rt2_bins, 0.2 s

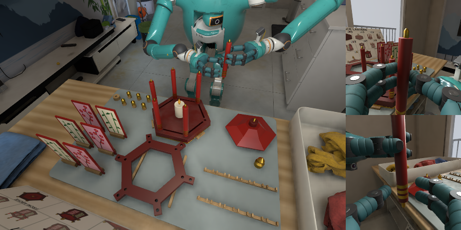R 573 143 920, 47 88 2, 88 -47 -1, 35, tips 0 -27 146, 12 25 146, -12 25 147. L 578 162 983, 62 -79 -1, -79 -62 0, 11, tips 0 14 145, 12 -14 146, -12 -14 146. Base. Camera 1210 192 1340, -62 -27 -74, -33 94 -7

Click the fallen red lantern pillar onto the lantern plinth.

0 123 117 127 128 128 128 184 128 128 128 128 128 128 128 128 128 128 128 128 128 128 128 254 128 128 128 128 128 128 128 128 128 128 128 128
